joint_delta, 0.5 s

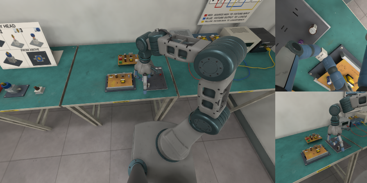R joints 51 -97 19 95 -1 66 -50, 433 160 87, -1 0 -100, -13 99 0, 11, tips 0 -14 157, 107 0 151, 0 16 158, -113 0 147. Torso joints 489. Camera 7 167 644, 50 4 -86, 7 -100 0

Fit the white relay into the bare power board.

R450520519472494509318489t500504498i500500500m500492496r499500499
